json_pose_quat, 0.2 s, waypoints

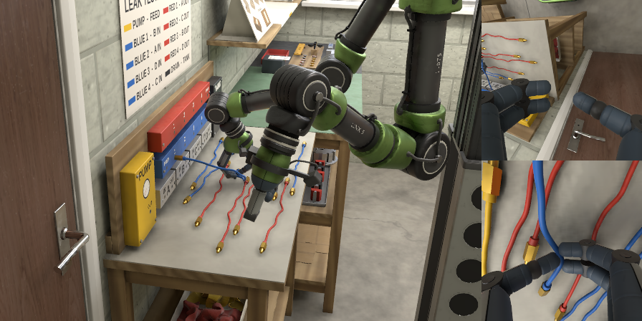R 512 -264 882, 7 3 -100, 88 47 8, 0, tips 0 -10 128, 12 5 130, -12 6 131. L 330 384 1142, 23 -37 -90, 16 93 -34, 24, tips 0 21 130, 12 -20 130, -12 -20 131. Base. Camera 187 1257 1614, 18 -90 -40, -98 -21 2
{"right": {"position": [0.512, -0.264, 0.882], "rotation": [0.021, 0.515, 0.856, 0.032], "gripper": 0.000, "thumb": [0.000, -0.010, 0.128], "index": [0.012, 0.005, 0.130], "middle": [-0.012, 0.006, 0.131]}, "left": {"position": [0.330, 0.384, 1.142], "rotation": [0.131, 0.057, 0.972, -0.184], "gripper": 0.024, "thumb": [0.000, 0.021, 0.130], "index": [0.012, -0.020, 0.130], "middle": [-0.012, -0.020, 0.131]}, "base": [0.000, 0.000, 0.000]}

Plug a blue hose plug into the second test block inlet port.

{"right": {"position": [0.511, -0.261, 0.873], "rotation": [0.022, 0.515, 0.856, 0.036], "thumb": [0.000, -0.001, 0.121], "index": [0.012, -0.002, 0.125], "middle": [-0.012, -0.002, 0.125]}, "left": {"thumb": [0.000, 0.021, 0.129], "middle": [-0.012, -0.020, 0.130]}}
